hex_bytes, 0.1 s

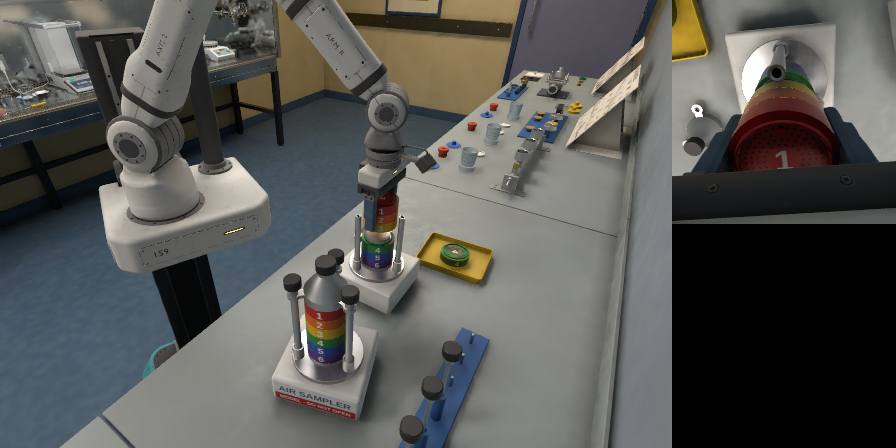R 88 427 663, 0 100 0, -57 0 -82, 70. Base. Camera 613, 0 56 83, 100 0 0

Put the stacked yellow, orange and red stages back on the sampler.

8017FF828800800800703800800800
